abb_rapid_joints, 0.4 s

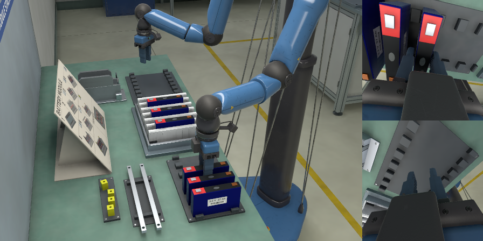R joints 48 5 106 0 -111 18, 333 -499 118, 0 0 -100, -92 -40 0, 28. L joints 7 23 74 0 -96 -27, 571 273 78, 0 0 -100, -35 -94 0, 33. Torso joints 832. Base. Camera 1218 1067 895, -48 -70 -53, -82 57 0
T_ROB_R: MoveAbsJ [48.1,5.2,105.5,-0.1,-110.7,18.4], vmax, fine, tool0;
T_ROB_R: g_MoveTo 27.8;
T_ROB_L: MoveAbsJ [6.8,22.6,74.0,0.1,-96.5,-27.0], vmax, fine, tool0;
T_ROB_L: g_MoveTo 33.3;
Set_torso [831.7];
Set_base [0.0,0.0,0.0];

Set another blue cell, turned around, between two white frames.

T_ROB_L: MoveAbsJ [6.8,22.7,74.1,0.1,-96.6,-27.5], vmax, fine, tool0;
T_ROB_L: g_MoveTo 15.3;
